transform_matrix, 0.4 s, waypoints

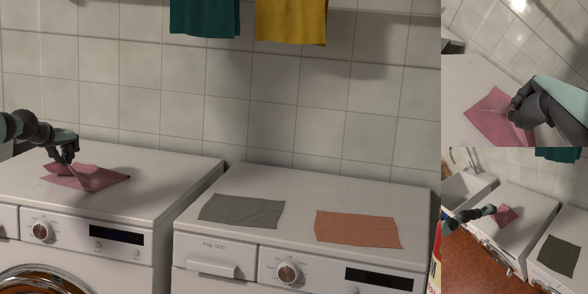R 347 -17 62, 39 -4 -92, 91 -8 40, 0, tips 15 43 122, 21 55 125, 5 54 123, -12 43 56, -28 40 51. Base. Camera -1183 -929 621, 92 28 -28, 30 -95 5
matrix: 0.094 0.914 0.394 0.347 0.996 -0.084 -0.042 -0.017 -0.005 0.396 -0.918 0.062; gripper: 0.000; thumb: 0.015 0.043 0.122; index: 0.021 0.055 0.125; middle: 0.005 0.054 0.123; ring: -0.012 0.043 0.056; little: -0.028 0.040 0.051
base: 0.000 0.000 0.000

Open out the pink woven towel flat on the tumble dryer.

matrix: 0.118 0.955 0.272 0.444 0.993 -0.113 -0.035 -0.036 -0.003 0.274 -0.962 0.124; thumb: 0.016 0.048 0.120; index: 0.021 0.051 0.124; middle: 0.005 0.052 0.123; little: -0.027 0.040 0.051
